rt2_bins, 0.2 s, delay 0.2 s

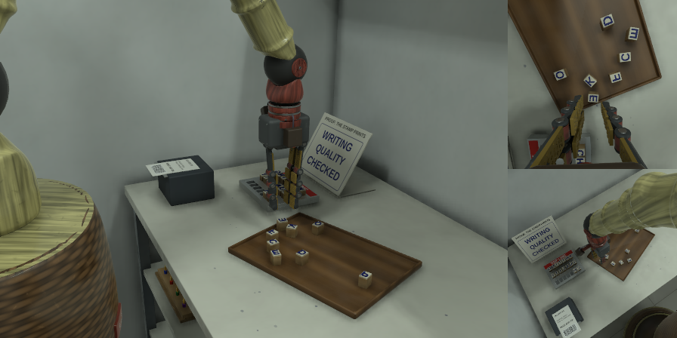R 510 286 76, 0 0 -100, -95 -31 0, 28. Base. Camera 330 -682 531, 11 92 -37, 99 -13 0

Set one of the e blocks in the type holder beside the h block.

0 128 128 124 128 128 128 200 128 128 128
